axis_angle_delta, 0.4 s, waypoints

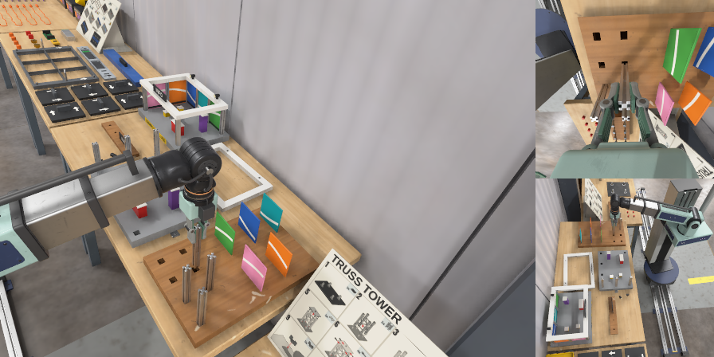R -130 -595 138, 0 0 -100, -19 -98 0, 15. Base. Camera -575 -186 805, 44 -66 -61, -75 -64 15

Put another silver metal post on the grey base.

position: 12.0 -6.6 5.2; gripper: 0.8
base: 0.0 0.0 0.0
